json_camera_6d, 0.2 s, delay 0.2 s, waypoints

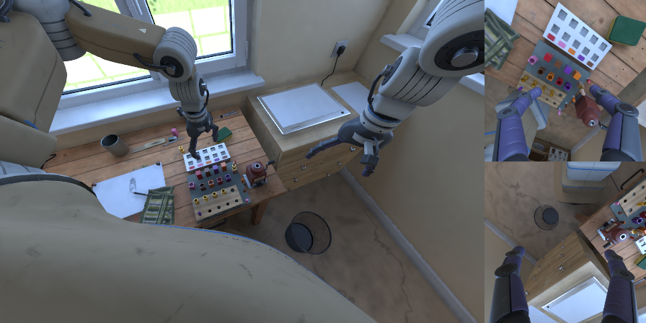R 255 5 433, 0 54 84, -93 -31 20, 126, tips 0 -74 146, 0 74 147. L -128 -51 582, 0 53 85, 55 -70 44, 78, tips 0 48 147, 0 -47 147. Base. Camera 666, 0 -54 -84
{"right": {"position": [0.255, 0.005, 0.433], "rotation": [-0.374, 0.782, -0.499, -0.927, -0.314, 0.203], "gripper": 0.126, "thumb": [0.000, -0.074, 0.146], "index": [0.000, 0.074, 0.147]}, "left": {"position": [-0.128, -0.051, 0.582], "rotation": [-0.832, -0.467, 0.299, 0.555, -0.704, 0.443], "gripper": 0.078, "thumb": [0.000, 0.048, 0.147], "index": [0.000, -0.047, 0.147]}, "base": [0.000, 0.000, 0.000]}

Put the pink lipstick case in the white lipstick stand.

{"right": {"position": [0.255, 0.005, 0.433], "rotation": [-0.374, 0.782, -0.498, -0.927, -0.315, 0.202], "gripper": 0.126, "thumb": [0.000, -0.074, 0.146], "index": [0.000, 0.074, 0.147]}, "left": {"position": [-0.140, -0.040, 0.595], "rotation": [-0.957, -0.243, 0.159, 0.290, -0.809, 0.512], "gripper": 0.072, "thumb": [0.000, 0.044, 0.146], "index": [0.000, -0.043, 0.146]}, "base": [0.000, 0.000, -0.001]}
